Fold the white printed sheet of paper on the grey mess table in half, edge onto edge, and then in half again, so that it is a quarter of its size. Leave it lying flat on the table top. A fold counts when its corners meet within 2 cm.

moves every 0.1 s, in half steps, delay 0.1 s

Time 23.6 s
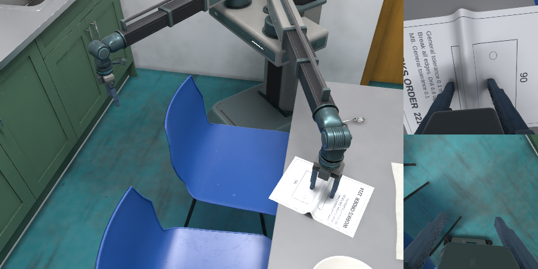C545 R388756566500600500451500587080e406693584 L581756435500600500417500556055e580693460

L500498500484502512500
L500496500477500517496
hold
hold
hold
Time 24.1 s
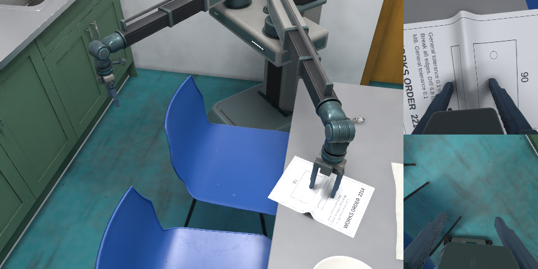C545 R388756566500600500451500587080e406694584 L581756435493599489417500556059e584694467

hold
hold
L500496500495500503497
L500496500492500506500
L500494500492500506497
L500494500493500504500
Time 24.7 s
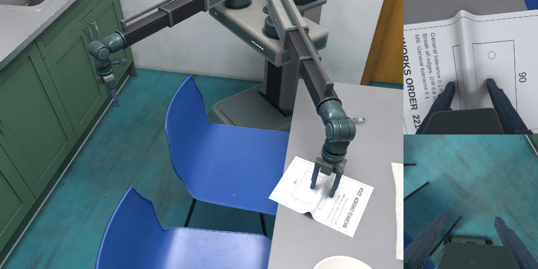C545 R388756566500600500451500587080e406693584 L581756435491599487417500556053e584693468

L500494500495500503497
L500492500495500503500
L499492502495500505497
L501492502495500505500
L501492502495500505497
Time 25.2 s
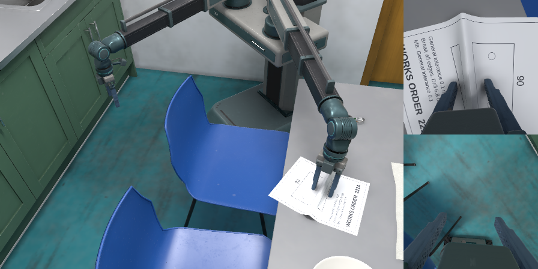C545 R388756566500600500451500587080e406693584 L581755435488598482417500556044e586693471

L501492502495500503500
L499492502493500502497
L499492502493500504500
L501490502495500505497
L501492502495500505500
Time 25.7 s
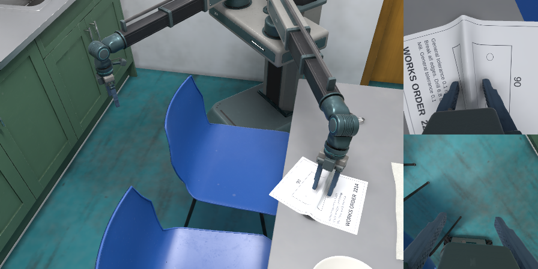C545 R388756566500600500451500587080e406693584 L581754435485596478417500556038e588693474

L500490500493500504497
L499490502493500504500
L501490502495500503497
L499490502495500503500
L499490502493500504497
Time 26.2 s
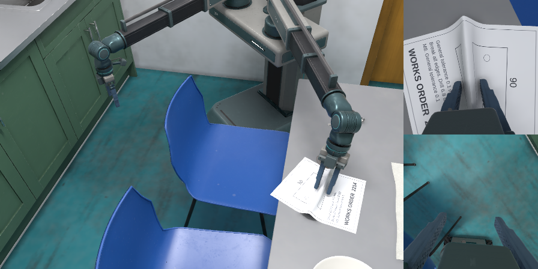C545 R388756566500600500451500587080e406693584 L581753435481594473417500556030e590693477

L501490502493500504500
L501490502495500505497
L499490502495500505500
L501490502493500504497
L501490502
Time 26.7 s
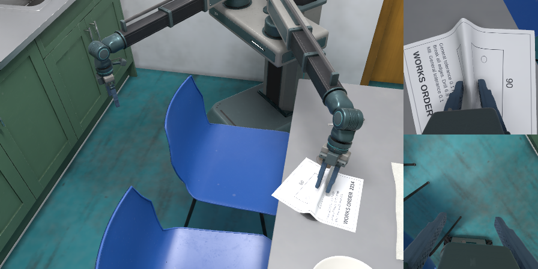C545 R388756566500600500451500587080e406693584 L581752435478592468417500556024e591693480

L502490501495500503497
L500490500495500505500
L499492502495500503497
hold
L499496502500500500497
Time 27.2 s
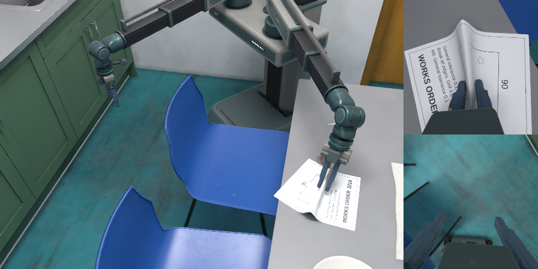C545 R388756566500600500451500587080e406693584 L581750435475590464417500556015e593693482

hold
L501496502500500500497
hold
L501496502500500500497
L499496502498500499500
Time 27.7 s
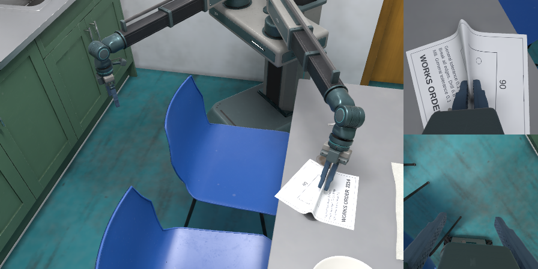C545 R388756566500600500451500587080e406693584 L581750435475590464417500556008e593693482

L499494502494500492497
L499494502489500485500
L501490502482500475500
L501484502478500467504
L499476502475500462500
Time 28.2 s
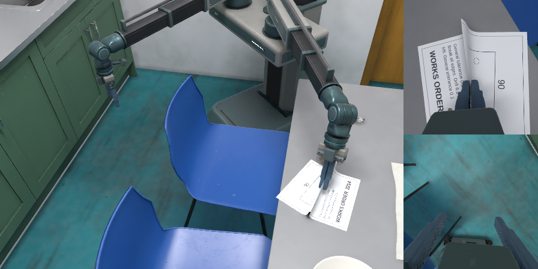C545 R388756566500600500451500587080e406693584 L581750435484589458418512556002e588693486

L501468502473500462500
L501460502473500462500
L504454501473500462500
L514450493474500464500
L529446485476500465500
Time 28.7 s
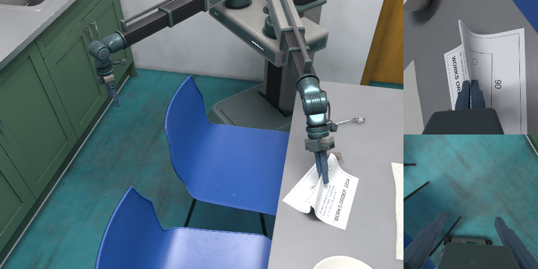C545 R388756566500600500451500587080e406693584 L581741435516575436431555548002e571693500

L543442478476498467500
L548438473476498467500
L551434472476500467500
L550432474476500467500
L543440478480500472500
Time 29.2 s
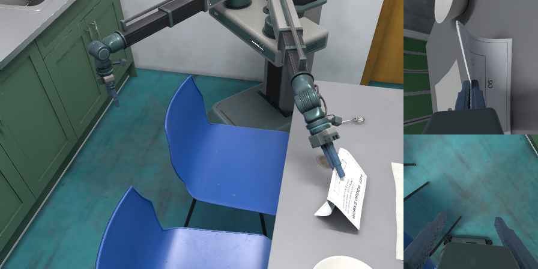C545 R388756566500600500451500587080e406693584 L591728428534555424449579535002e570693501

L531454485487500480500
L516472494492500490500
L506486500
hold
hold
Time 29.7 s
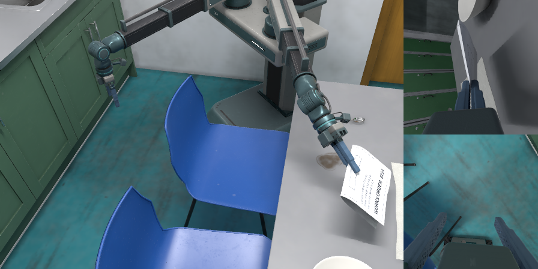C545 R388756566500600500451500587080e406693584 L598720424541541418462589526002e572693501

hold
L501496504500500500500
hold
hold
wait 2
L499506504503500505500
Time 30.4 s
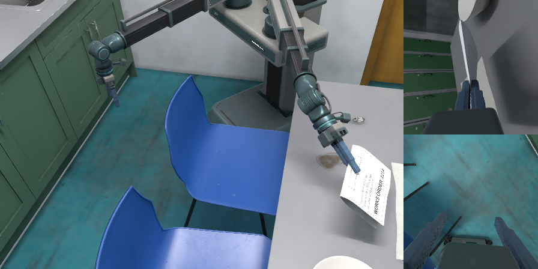C545 R388756566500600500451500587080e406693584 L598720425541541419462589526002e572693501

L497520505507500512500
L496534507513500520500
L492544508516500525500
L482548512520500526500
L473546518520500526500
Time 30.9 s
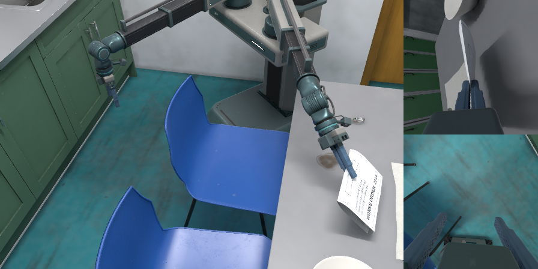C545 R388756566500600500451500587080e406693584 L596729426533557424448578535002e574693499

L467542524518500527500
L466540528518500527500
L468538527518500527500
L472534522518500527500
L477532519518500527500
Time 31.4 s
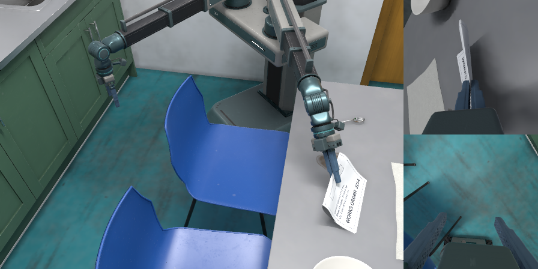C545 R388756566500600500451500587080e406693584 L588739431519573434433559545002e575693498

L479528517518502527500
L484522514515502522500
L489514512512500516500
L496504507506500508500
hold
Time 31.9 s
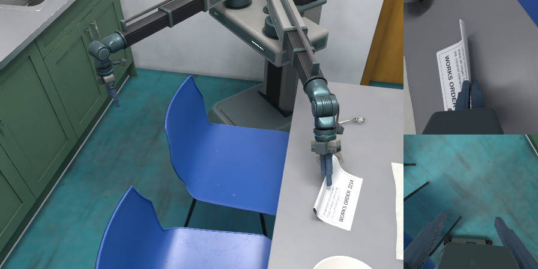C545 R388756566500600500451500587080e406693584 L583746435504583445424538552002e579693495

L501496502
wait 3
L499496502500500500540
L499496502500500500540
L501496502499500502540
L501496502499500502540
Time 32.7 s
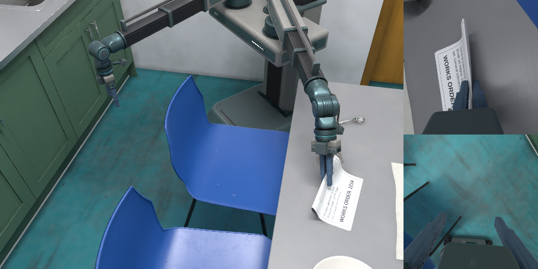C545 R388756566500600500451500587080e406693584 L583746435503583445424538552013e580693494

L501496502500500500540
L499496502500500500540
L499496502500500500538
hold
hold
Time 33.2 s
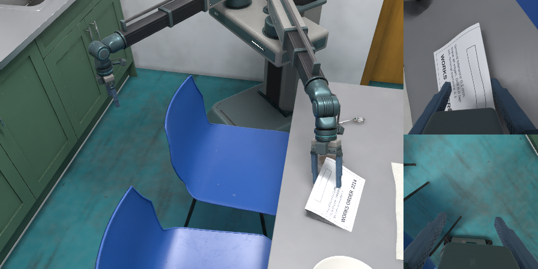C545 R388756566500600500451500587080e406693584 L583746435503583445423537553072e580693494

hold
L497494503499500498500
L492492508497500497500
L482488514495500495500
L474486520492500490500
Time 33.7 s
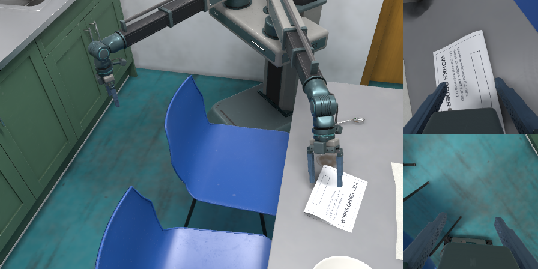C545 R388756566500600500451500587080e406693584 L582746436504583444424539552080e579693495

L472488522496496484500
L479496517506490479500
L484502512511484474500
L487500511516482471500
L487496511516480469500
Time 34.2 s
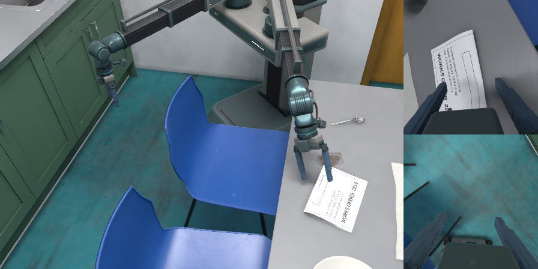C545 R388756566500600500451500587080e406693584 L576745439523582448428551548080e565693498

L487490511516480469500
L489486510515482473500
L492486508512486478500
L497488505503482490500
L504492501491474504500
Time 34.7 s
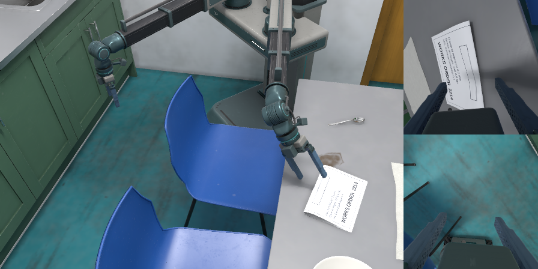C545 R388756566500600500451500587080e406693584 L573743441549579464434561544080e548693490

L509494496478462515500
L514496493465446524500
L517496492458436528500
L517496492457434530500
L517496492457432530500
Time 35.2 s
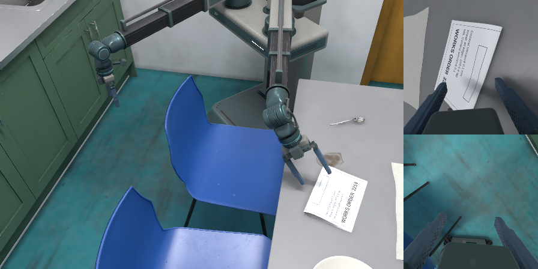C545 R388756566500600500451500587080e406693584 L576743440551579465415552494080e548693487

L517496492455432530500
L517496492455432530500
L517496492455432530500
L515496491460440527500
L510496494468454521500
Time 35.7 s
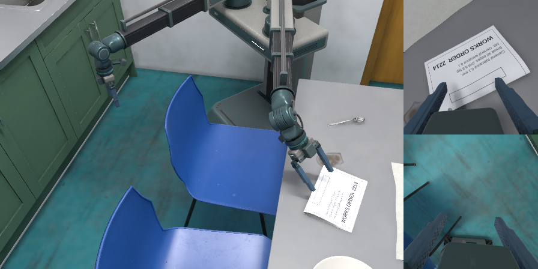C545 R388756566500600500451500587080e406693584 L580743437551579465430514430080e551693484

L507496498480470513500
hold
hold
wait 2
E499498
E494482
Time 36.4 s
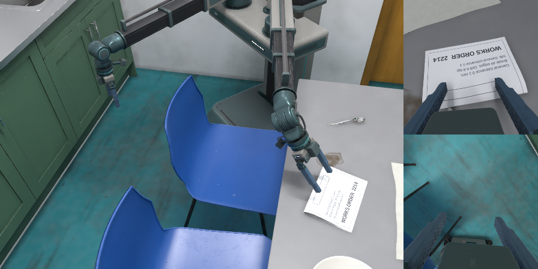C545 R388756566500600500451500587080e406693584 L581743436551579465443500418080e553693483

E485456
E477435
E476432
E482451
hold
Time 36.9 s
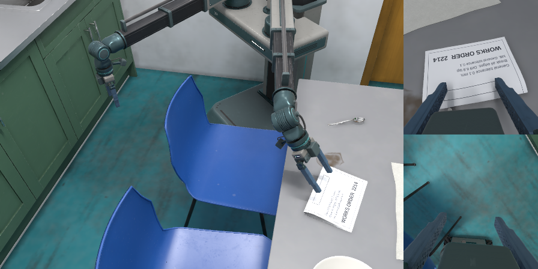C545 R388756566500600500451500587080e406693584 L581743436551579465443500418080e553693483

hold
hold
hold
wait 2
L500502514501496504460
L500510528505494509460
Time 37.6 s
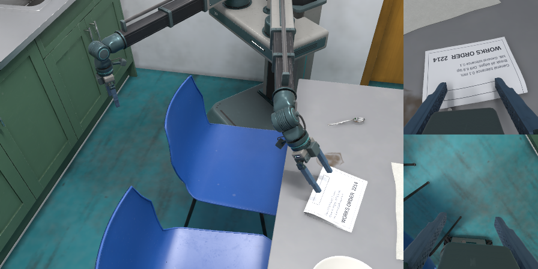C545 R388756566500600500451500587080e406693584 L581743436551579465443500418080e553693483

L500518542508490515460
L501522551511488520500
L501526549513488522460
L500526540515492524460
L500528524518496531465
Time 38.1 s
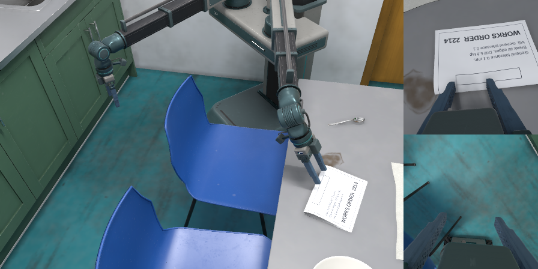C545 R388756566500600500451500587080e406693584 L581749446542588476451499413044e558693486

L501526510519498533500
L500522502519500535500
L500514502519500535500
L502508502516500529500
L500502502511500522500
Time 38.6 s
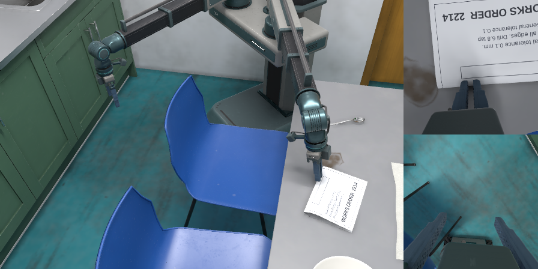C545 R388756566500600500451500587080e406693584 L581756449514599492453500412008e572693479

L500496502500500500500
hold
hold
hold
hold
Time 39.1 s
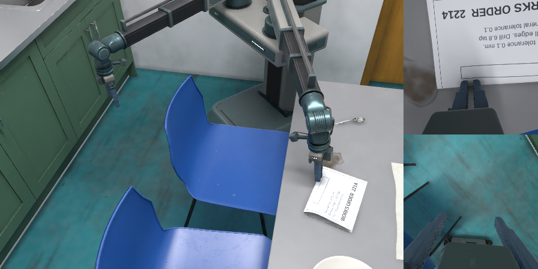C545 R388756566500600500451500587080e406693584 L581756449513599493453500412008e573693478

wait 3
L502496502500500500540
L502496502500500500540
L502496502500500500540
L502496502500500500540
L500496502498500500540
L500496500498500500540
L500496500500500500540
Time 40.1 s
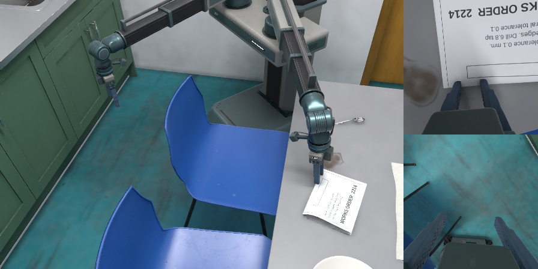C545 R388756566500600500451500587080e406693584 L581756449513599493452500412038e573693479

L502496502500500500532
hold
hold
hold
hold
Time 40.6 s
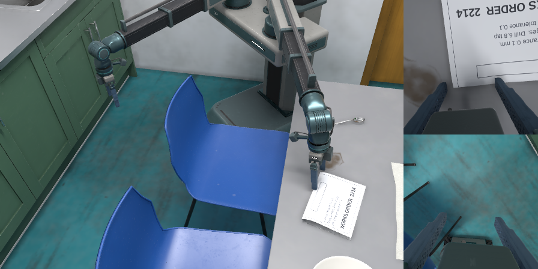C545 R388756566500600500451500587080e406693584 L581756449513599493452500412079e573693478

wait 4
L502494502498500498500
L502492502496500489500
L502486502489500480500
L500478502484500471500
L500470500481500467500
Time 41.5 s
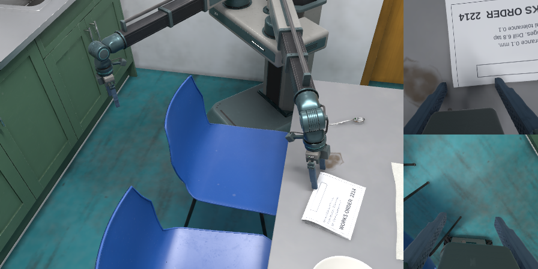C545 R388756566500600500451500587080e406693584 L581755449522597488452500412079e569693481

L497466493482500469500
L490468484486500474500
L484472469489500480500
L481478463492500485500
L482482469494500489500
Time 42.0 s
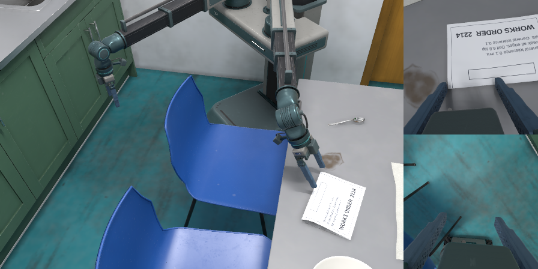C545 R388756566500600500451500587080e406693584 L579748444544586476452500412079e555693485

L487486480495500493500
hold
hold
hold
hold
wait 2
